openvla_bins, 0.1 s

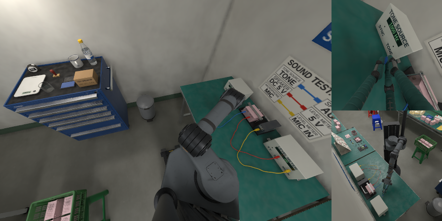R 571 -86 997, 58 -27 77, 35 -77 -54, 13. Base. Camera 850, 0 -53 -85

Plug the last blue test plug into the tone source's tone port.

127 123 129 128 136 139 0 128 128 128
